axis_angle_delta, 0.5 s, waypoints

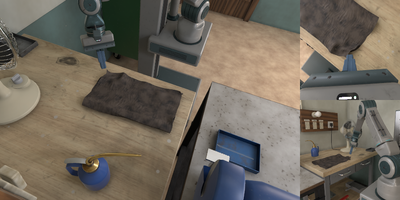R -179 -502 56, 22 -21 -95, -72 -70 -1, 0. Camera 162 -979 590, -16 59 -79, 93 36 8

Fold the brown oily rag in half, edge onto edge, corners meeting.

position: 0.1 -0.1 0.0; rotation: 0.56 0.74 -0.38 5.6; gripper: 0.0
